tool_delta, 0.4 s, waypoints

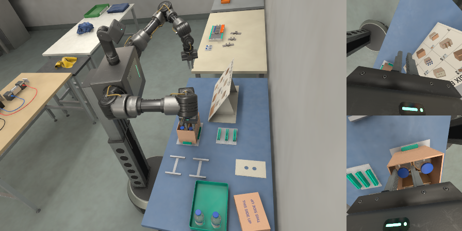R -79 1103 1013, 0 100 1, -97 0 24, 33. L -31 925 1445, 0 100 0, 100 0 6, 12. Base. Camera 1222, -12 69 72, 99 17 0

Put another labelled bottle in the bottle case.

R528492448500500500512 L500500500500500501500 B500500500
